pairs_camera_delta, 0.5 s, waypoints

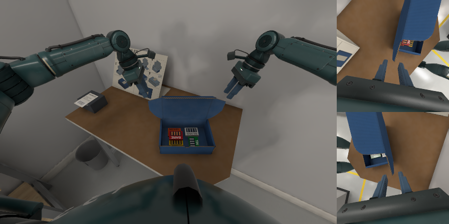R 260 -81 544, -31 67 67, 1 -71 71, 30. L -98 -87 548, 31 68 67, -1 70 -71, 30. Base. Camera 574, 0 -70 -71

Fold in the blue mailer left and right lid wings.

R: position x=-11 y=+36 z=+25 rotation rx=+1.7 ry=+0.4 rz=+0.4 grip=-30 | L: position x=+16 y=+37 z=+26 rotation rx=+1.7 ry=+0.2 rz=+0.3 grip=-30 | base forward=+0 left=+0 turn_left=+0.0
